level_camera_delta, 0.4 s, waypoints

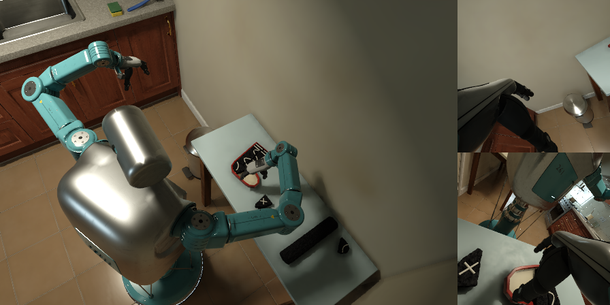R 178 1164 577, 0 100 1, -100 0 -6, 59, tips 15 -3 124, 15 97 125, 6 44 74. L -329 925 897, 0 100 0, -58 0 -82, 96, tips 15 12 123, 21 -106 124, 4 -106 125. Base. Camera 2055, 5 86 52, 100 -6 0

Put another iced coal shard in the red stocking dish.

R519502472499468499499t500500500i500500500m500500500 L500501500 B500500500
